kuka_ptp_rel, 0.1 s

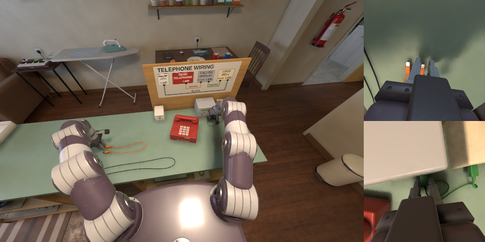R joints 17 63 14 56 17 23 -31, 656 -344 38, 42 -1 -91, -1 -100 0, 25. L joints 33 56 30 45 0 50 59, 498 474 25, 0 0 -100, 100 4 0, 22. Torso joints 709. Base. Camera 21 -9 781, 64 -9 -77, -14 -99 0

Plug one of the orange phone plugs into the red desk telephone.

R: PTP_REL {A1 0.03, A2 -0.86, A3 0.33, A4 0.75, A5 0.17, A6 -0.20, A7 -0.21}
L: PTP_REL {A1 -0.02, A2 0.43, A3 -0.07, A4 -0.24, A5 0.00, A6 -0.11, A7 0.02}
SET_base({forward -0.3, left 0.1, turn_left -0.06})
